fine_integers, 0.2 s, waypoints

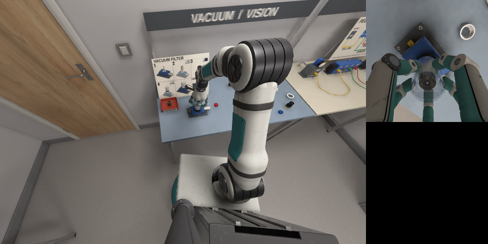R 557 126 96, 0 -1 -100, 20 -98 1, 43, tips 0 -29 145, 28 -11 146, 20 23 146, -15 26 146, -28 -8 146. Camera 9 193 785, 50 4 -87, 8 -100 0
55701,12557,9597,31205,3118,10,4343,0,-2907,14516,2822,-1140,14570,1987,2286,14588,-1499,2573,14594,-2815,-770,14570

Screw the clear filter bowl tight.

55701,12514,9590,31250,2584,-14,4257,0,-2994,14509,2833,-1098,14622,1998,2338,14639,-1593,2579,14596,-2865,-768,14618
